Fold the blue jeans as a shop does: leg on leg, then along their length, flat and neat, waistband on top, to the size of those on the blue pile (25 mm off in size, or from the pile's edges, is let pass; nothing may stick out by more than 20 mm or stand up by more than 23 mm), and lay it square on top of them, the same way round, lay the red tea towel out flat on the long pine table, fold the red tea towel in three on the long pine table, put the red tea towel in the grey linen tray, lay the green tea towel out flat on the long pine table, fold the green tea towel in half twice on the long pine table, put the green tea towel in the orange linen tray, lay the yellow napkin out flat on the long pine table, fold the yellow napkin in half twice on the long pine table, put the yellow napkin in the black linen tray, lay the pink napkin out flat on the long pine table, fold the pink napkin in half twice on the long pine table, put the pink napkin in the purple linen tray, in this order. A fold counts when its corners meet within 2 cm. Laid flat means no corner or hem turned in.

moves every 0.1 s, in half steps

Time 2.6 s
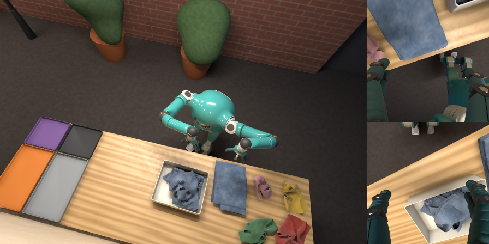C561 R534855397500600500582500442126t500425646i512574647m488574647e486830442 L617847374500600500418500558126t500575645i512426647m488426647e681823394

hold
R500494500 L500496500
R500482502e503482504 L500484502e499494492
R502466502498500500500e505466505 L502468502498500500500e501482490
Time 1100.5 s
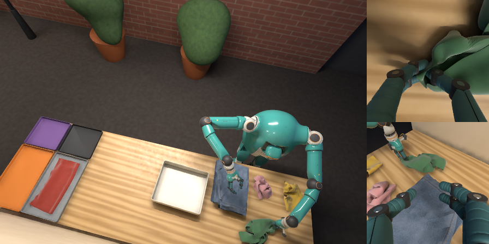C561 R616854317540564435415500448039t500471646i512528647m488527647e560811422 L699914262498600493403500523000t500502644i512493649m488485643e748842322

L502440501496500501500m500507498
L497436505492500502500
L494438510490500502500
L493438512488500503500
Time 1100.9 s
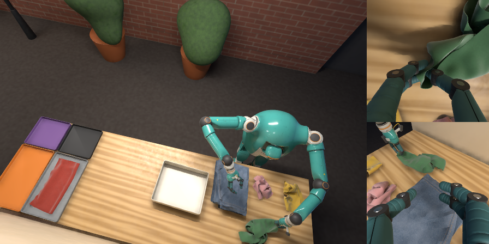C561 R616854317540564434415500448039t500471646i512528647m488527647e560811422 L699900263497599487403500523000t500502644i512493649m488485643e756836320

L493438514488500503500
L488438517488500503500
L486444518488500503500
L490456517490500502500
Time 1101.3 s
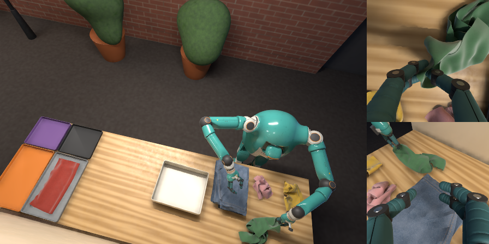C561 R616854317540564434415500448039t500471646i512528647m488527647e560811422 L697887266495597478403500523000t500502644i512493649m488485643e762830320

L493472514494500501500
L497486507
hold
hold
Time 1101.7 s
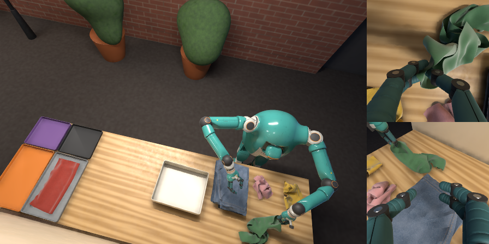C561 R616854317540564434415500448039t500471646i512528647m488527647e560811422 L696883268494597475403500523000t500502644i512493649m488485643e764828320

hold
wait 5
L494488499498502500500
L489470498494502501500
L483450498492504502500
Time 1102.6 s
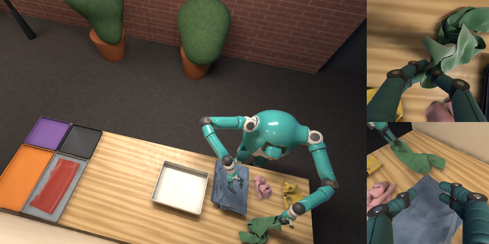C561 R616854317540564434415500448039t500471646i512528647m488527647e560811422 L694880268494596473403500524000t500502644i512493649m488485643e763827319

L481434496491506504500
L477416497487510505500
L474404496485510506500
L477398497483510506500
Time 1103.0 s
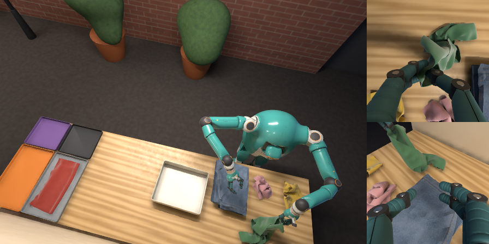C561 R616854317540564434415500448039t500471646i512528647m488527647e560811422 L689862267489593465405499530000t500502644i512493649m488485643e763819319

L479398499483510506500
L486398501483510506500
L488400503483510506500
L490398502485510506500
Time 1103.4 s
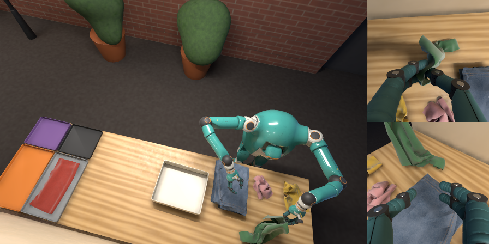C561 R616854317540564434415500448039t500471646i512528647m488527647e560811422 L686840266481587454407500537000t500502644i512493649m488485643e764809320

L490396502485510506500
L493396504485510508500
L495398505486510510500
L495394505486512510500
